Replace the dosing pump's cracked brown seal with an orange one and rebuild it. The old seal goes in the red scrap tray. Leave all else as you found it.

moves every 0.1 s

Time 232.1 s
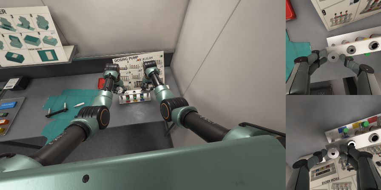C557 R508670374500600501400500505032t500475645i512524646m488524646e532602297 L453670367499600500600501495032t500525645i512476647m488476647e449601287 E493557

R501499498500490500500 L500498499501489500500
L501499498500498500500
hold
hold
R501498499500501500500t500503500i500496500m500496500 L500499499500501500500t500497501i500504500m500504500
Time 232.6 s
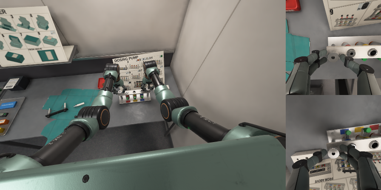C557 R508670374500600501400500496032t500475645i512524646m488524646e532602297 L454670367499600500600501504032t500525645i512476647m488476647e450601287 E493557

R502498499500502500500m500495500 L501499499500502500500t500496501i500505500m500505500
R502498499500502500500t500504500i500496500 L501499499500502500500t500496500i500505500m500505500
R501498498500503500500t500504500i500496500m500495500 L501498498500504500500t500494500i500505500m500505500
R501498498500509500500t500504501i500496500m500501500 L500498498500510500500t500498500i500501500m500501500
R501499498500519500500t500499500i500499500m500499499 L500498499500518500500t500494498i500504498m500504498
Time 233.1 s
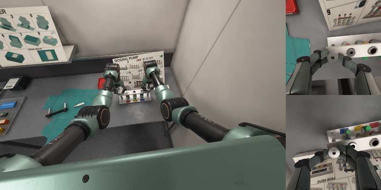C557 R509670374500600500400500504024t500479645i512519647m488521647e532602297 L454670367499600500600501496024t500521646i512480647m488480647e450601288 E493557

R501499499500533500500t500504499i500497499m500495499 L500498498500533500500t500490496i500508497m500507497
R501499499500545500500t500507497i500495498m500491497 L500499498501546500500t500488495i500510497m500509497
R501499498500552500500t500508497i500493498 L500499498500551500500
R501500498501553500500i500494498m500494498 L500498498500552500500t500488495m500509497
R501499498501553500500i500493497m500493498 L500499498500553499500t500488496
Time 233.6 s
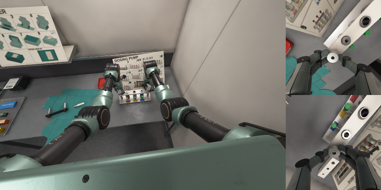C557 R509670374500600500435500576021t500481645i512519646m488519646e532602297 L454670366499600500566501424021t500519645i512482646m488482646e450601287 E493557

R501499497500553500500t500508497i500492497m500492498 L500499498500553499500
R501499498500553500500t500509497 L500499498500553500500
R501499498500553500500 L500499498500553500500
R501499498500552500500 L499499498500553500500
R501499498500552500500 L499499499500552500500
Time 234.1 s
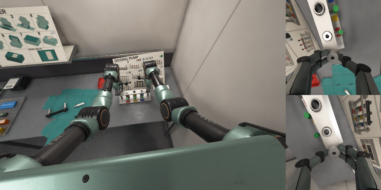C557 R509670374500600500528500596021t500481645i512519646m488519646e532602297 L453670366501600500472501404021t500519645i512481646m488482646e450601287 E493557

R501498498501553500500 L500499499500553500500
R501498498501553500500 L500499498500553500500
R501498498500553501500 L500499498500553500500
R501498498500549501500 L500500498500549500500
R501498498500530500500 L500499498500530500500
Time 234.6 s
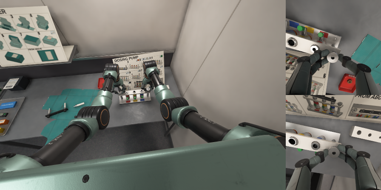C557 R509670374500600501595500531021t500480645i512518646m488518646e532602297 L453670367501600500405501470021t500519645i512481646m488482646e449601287 E493557

R501498497500510500500 L500499497500510500500
R501498497500502500500
hold
hold
R501498497500498500500t500507497i500495498m500495498 L501499497t500491497i500507498m500507498
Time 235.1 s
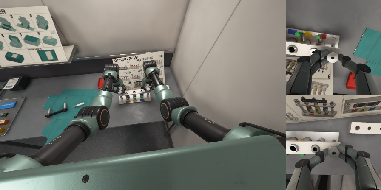C557 R509670374500600501598500521021t500480645i512518646m488518646e532602297 L453670366501600500402501478021t500519645i512481646m488481646e449601287 E493557

R501498498500496500500t500502499i500498499m500498499 L501499497500497501500t500497499i500502499m500502499
R501498498500487500500t500499500i500501500m500501500 L501499497500488500500t500501500i500499500m500499500
R501498497500476500500t500498500i500502500m500502500 L501499497500477500500t500502500i500498500m500498500
R501498497500464500500t500497500i500503500m500504500 L501499497500464500500t500503500i500496500m500497500
R501499498500453499500 L501499498500453500500t500503500i500496500m500497500
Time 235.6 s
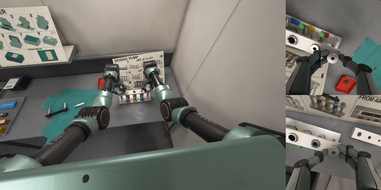C557 R509670374500600500585500553026t500477645i512521646m488520646e532602297 L453670366501600500415500447026t500522646i512479646m488478646e450601287 E493557

R501499499500448499500i500502500 L500498499500448500500
R500499498500448500500m500502500 L500498499501448501500
R501499498500448500500i500502500 L500498499501449501500t500501500
R501499498500448500500t500499500 L501498498500449500500
R501499498500449500500 L501498499500448500500
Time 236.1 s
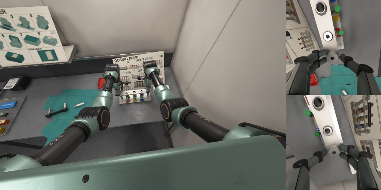C557 R509670374500600501503499600030t500476645i512523646m488523646e532602297 L453670366500600500496500400031t500525646i512476646m488477646e450602287 E493557

R501499498500448500500 L500499499500447500500
R501499498500449500500 L500499499500449500500
R501498499500448499500 L500498498501449500500m500499500
R501498499500449499500 L501498498501449500500
R500498498500447500500 L501499498500447500500
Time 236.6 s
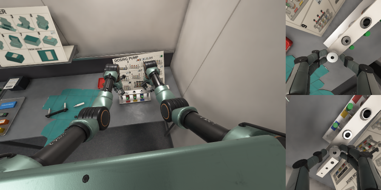C557 R509670374500600500419500558031t500475645i512524646m488524646e532602297 L454670366500600500581501442032t500525646i512476646m488476646e450602287 E493557

R501499499500448500500 L501498500500448500500
R501499500500451499500 L501499500500451501500
R501498500500469500500 L500499499500469500500
R500498499500489500500 L500499498500489500500
R500499498
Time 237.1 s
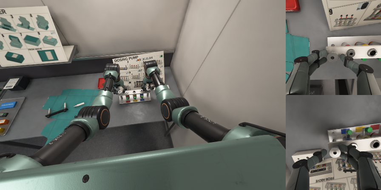C557 R509670374500600500400500495031t500475645i512524646m488524646e532602297 L454670367499600500600501504032t500525646i512476646m488476646e450601287 E493557

hold
Rt500503500i500497500m500497500 L500498499t500495500i500504500m500504500
R500499499500501500500t500504500i500496500m500496500 L500498499500501500500i500505500
R499499499500502500500m500496500 L499498499500502500500t500495500m500504500
R499498499500502500500t500504500i500496500m500501500 L499499499500502500500t500495500i500501500m500504500
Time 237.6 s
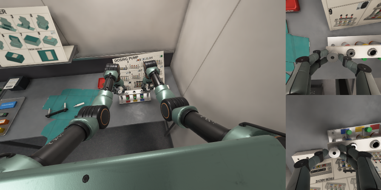C557 R509670374501600500400501496026t500478645i512521646m488522646e532602297 L454670367499600500600501503025t500521646i512479647m488479646e450601288 E493557

R500498498500504500500t500504500i500501500 L499499499500503500500t500499500i500499500m500504500
R500499498500510500500t500503499i500498499m500497499 L500499498501510500500m500501500
R500499498500518500500t500506497i500494498m500493498 L500499498501519500500t500494498i500505499m500503499
R499499498500533500500t500510496i500491497m500490497 L500499498500533500500t500489496i500508498m500505498
R500499498500546500500t500507497i500493498m500493498 L500499498500546500500t500491497i500507498m500504499
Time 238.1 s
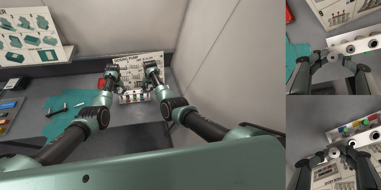C557 R509670374501600500404501527022t500481644i512519646m488520646e532601298 L454670367499600500596501473022t500520646i512479647m488481646e450601287 E493557

R500498498501551500500t500506498i500495499m500495499 L500499498500551500500t500491497i500507498m500505499
R501498498501552500500 L500499498500552500500t500490497i500508498
R500498498500553501500 L500498498500553500500
R500498499500552501500t500507498i500494498m500494498 L499498499500552499500t500489496i500509497m500506498
R501498499501553500500t500506499i500495499m500494499 L499498499500553499500t500491497i500507498m500505498
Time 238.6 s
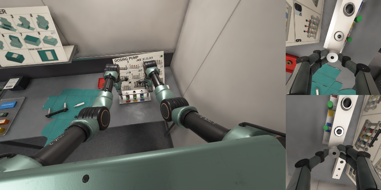C557 R509670374500600500460500592022t500481644i512519646m488520646e532602297 L453670366500600501540501408022t500519646i512479647m488481646e450602287 E493557

R501499498501552500500m500495499 L499498499500552500500i500508498m500506498
R500499498500553500500t500506498 L500499499500553500500t500489496i500509497
R500499499500553500500t500507497i500494498m500494498 L500499498500553500500t500491497i500507498m500505499
R500499499500553500500t500508497i500492498m500493498 L501499498500553500500i500508498
R501499498501553501500t500506498i500495498m500495499 L501499498500553500500i500507498
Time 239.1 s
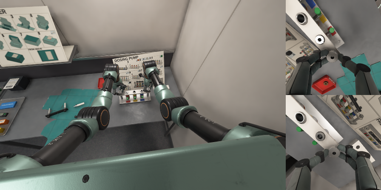C557 R509670374500600500555500583021t500481645i512519646m488520646e532601297 L453670366501600500445501417022t500519646i512479647m488481646e450602287 E493557

R501499498501552501500 L501499498500552500500i500508498m500506498
R501499498500549500500 L501499498500549500500t500490496i500509497
R501499498500531500500t500507497i500494498m500494498 L501499498500531500500t500488495i500510497m500508497
Rt500508497i500493498m500493498
R501499498500502500500t500507497i500494498m500494498 L501498497500502500500
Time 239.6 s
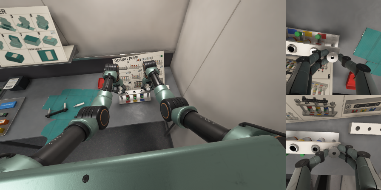C557 R509670374500600501598500522021t500481645i512519646m488519646e532602297 L453670367501600500402501478021t500519645i512480647m488482646e449601287 E493557

Rt500508497 Lt500489496i500509497m500506498
Rt500507498 Lt500488496i500510497m500507498
R501498497t500506498i500496499m500496499
hold
R501498497500499500500t500503499i500498499m500498499 L501499497500499500500t500494498i500505499m500504499
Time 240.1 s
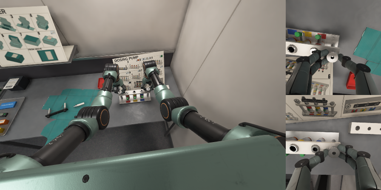C557 R509670374500600501598500522021t500480645i512519646m488519646e532601297 L453670367501600500402501479021t500519646i512480647m488481646e449601287 E493557

R500498497500498500500t500501500i500499500m500499500 L501499497500498500500t500500499i500501500m500501500
R500498497500493500500t500499500i500501500m500501500 L501499497500492500500t500501500i500498500m500498500
R501498497500483500500t500497500i500503500m500503500 L500499497500483501500t500502500i500497500m500497500
R501499497500470500500 L500499497500471501500t500503500i500496500m500496500
R500499497500458500500 L501498497500458500500m500497500
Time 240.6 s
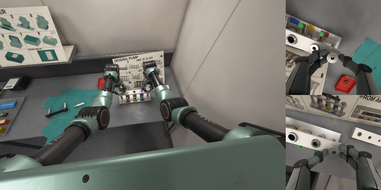C557 R509670374500600500585500553028t500477645i512522646m488522646e531602297 L453670366500600500415500447028t500523646i512476647m488478646e449601287 E493557

R500498498500451500500 L501498498500450500500i500499500
R500498499500448500500 L500499499500448500500t500502500
R501499499500447500500 L500499499500448500500
R501499498500448500500 L500498498500448500500m500499500
R501498498500448500500t500499500i500501500m500501500 L500498498501447500500
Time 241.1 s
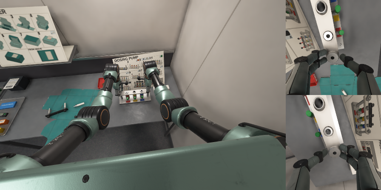C557 R509670373500600500503500600029t500477645i512523646m488523646e532602297 L453670366500600500497500400032t500525646i512476647m488476646e449601287 E493557

R501498499500448500500 L501498498501448500500
R501499499500449500500 L501498499500449500500
R501499499500448499500 L501498500500449500500
R501499499500448499500t500499500 L500499500500448501500
R501499499500448500500m500501500 L500499498500448501500
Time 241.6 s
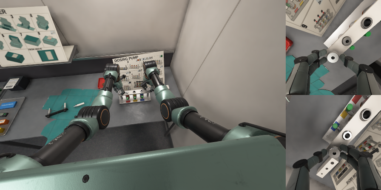C557 R509670374501600500419500558031t500476645i512524646m488523646e532602297 L454670366499600500581501442032t500525646i512476647m488476646e450601287 E493557

R501499499500448500500 L500499498500448500500
R501499499500448500500 L500499498500448500500
R500498499500459500500 L500498499500459500500
R500498499500481500500 L500499499501481500500
L500499498
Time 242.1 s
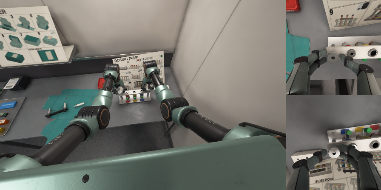C557 R509670374500600500400500495032t500475645i512524646m488524646e532602297 L454670367499600500600501505032t500525646i512476647m488476646e450601287 E493557

L500499498500500500500
hold
hold
R501499498500501500500t500504500i500496500m500496500 L500498498500501500500t500494500i500506500m500505500
R501498498500502500500 L500498498500502500500
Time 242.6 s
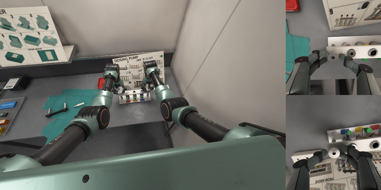C557 R509670374500600500400500496028t500477645i512522646m488523646e532602297 L454670367499600500600501503027t500522646i512478647m488478646e450601287 E493557

R501498499500502500500i500496500m500496500 L501499498500502500500t500494500i500506500
R500499499500504500500t500504500i500496500m500496500 L500499498500503500500t500500499i500506499m500505500
R500499499500510500500i500496500m500501500 L500499498500510500500i500501499m500505500
R501499498500518500500t500499500i500500501m500499500 L500500498500519500500m500505500
R501499498501532500500t500504499i500498499m500496499 L501500498500533500500t500495499i500503499m500500499
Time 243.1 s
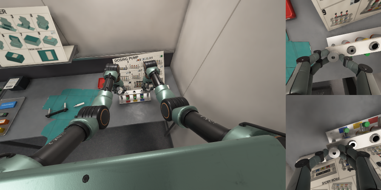C557 R509670374500600500402500518024t500479645i512519647m488522647e532602298 L454670366499600500598501481024t500522645i512480647m488483647e450601288 E493557

R500500498501546500500t500508497i500495498m500493498 L501499498500546500500t500491498i500507498m500502499
R500499499500552500500i500494498m500492498 L501499499500551500500t500489497i500510497m500504498
R501499499500553500500t500506498m500494498 L500498499500553500500t500491497
R501499499500552500500t500506498m500494498 L500498499500552499500
R501499498501552500500t500507498i500494498m500493498 L501498499500552499500t500491497i500511497m500505498
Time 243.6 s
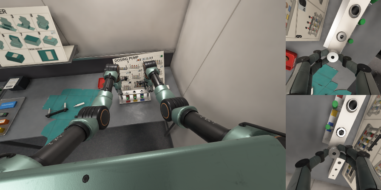C557 R509670374500600500450500587021t500481645i512518646m488520646e532602297 L453670366500600500550500413021t500520645i512480647m488483646e450601287 E493557

R501499498501554500500t500508497 L501498498500554500500t500492498i500510498
R501499498500553501500t500509497i500493498m500492498 L501498498500553500500t500491497i500510497
R501499498500553501500 L501498498500553500500t500490497i500511497
R501499498500552500500 L501498498500552500500t500489496i500512496m500507498
R501498497500552500500 L501498497500552500500i500513496
